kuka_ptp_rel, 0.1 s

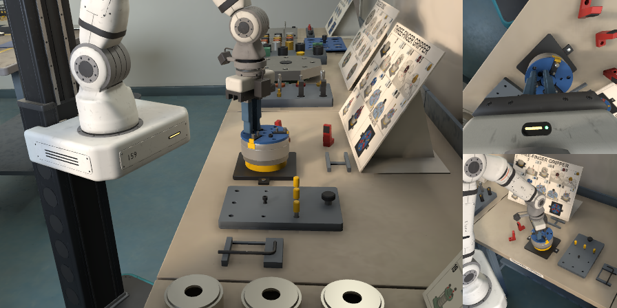R joints -14 15 130 -1 35 -154, 430 90 102, -1 -1 -100, 19 98 -1, 14. Torso joints 524. Base. Camera 981 -771 468, -53 75 -39, 83 56 -5

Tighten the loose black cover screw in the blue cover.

PTP_REL {A1 0.03, A2 0.06, A3 -0.01, A4 0.04, A5 -0.04, A6 -3.17}
